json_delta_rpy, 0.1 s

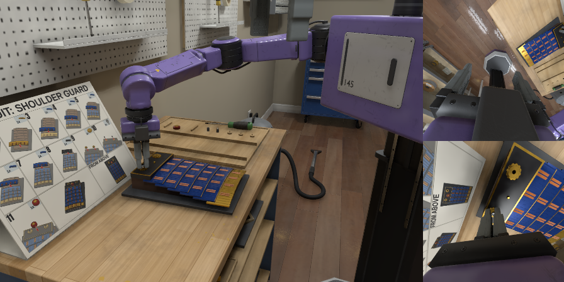R 633 -229 78, 1 0 -100, -100 7 -1, 8. L 485 157 434, 0 0 -100, 0 -100 0, 94. Base. Camera 762 610 462, -34 -87 -36, -93 36 1

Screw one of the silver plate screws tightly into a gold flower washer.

{"right": {"position": {"x": 0.1, "y": -0.1, "z": 0.0}, "rotation": {"roll": 0.3, "pitch": 0.3, "yaw": -7.5}, "grip": 0.06}}
